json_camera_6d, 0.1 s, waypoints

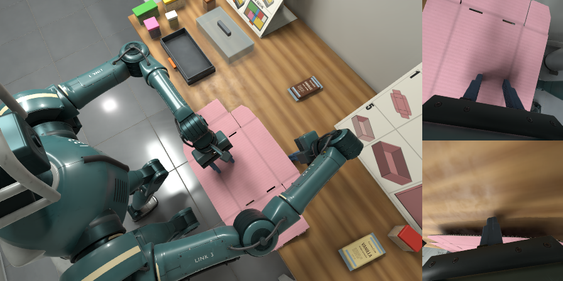R 266 53 776, -27 21 94, 46 89 -6, 0. L 43 78 783, 42 53 73, -79 61 1, 45. Base. Camera 1579, -5 -36 -93
{"right": {"position": [0.266, 0.053, 0.776], "rotation": [0.847, -0.410, 0.338, 0.456, 0.888, -0.065], "gripper": 0.000}, "left": {"position": [0.043, 0.078, 0.783], "rotation": [0.440, 0.585, -0.682, -0.792, 0.610, 0.012], "gripper": 0.045}, "base": [0.000, 0.000, 0.000]}

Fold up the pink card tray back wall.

{"right": {"position": [0.258, 0.060, 0.776], "rotation": [0.851, -0.421, 0.313, 0.460, 0.886, -0.059], "gripper": 0.000}, "left": {"position": [0.043, 0.079, 0.787], "rotation": [0.418, 0.598, -0.684, -0.778, 0.624, 0.071], "gripper": 0.044}, "base": [0.001, 0.000, 0.000]}
